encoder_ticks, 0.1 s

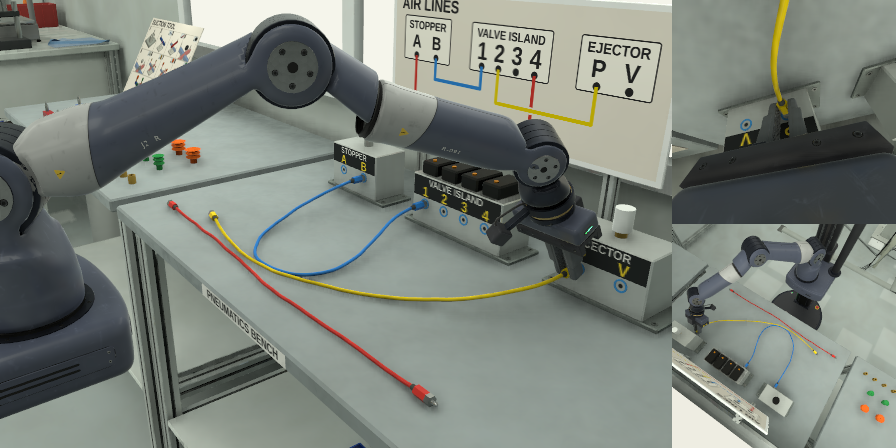R joints 28 74 32 17 48 -36, 744 -315 59, 48 -1 -88, 2 100 0, 14. Torso joints 521. Base. Camera -59 -823 505, 55 74 -39, 80 -60 -1
2372,2896,2417,2243,2597,1638,14,521,0,0,2048

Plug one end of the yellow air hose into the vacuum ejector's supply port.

2368,2914,2380,2238,2609,1649,0,520,0,0,2048
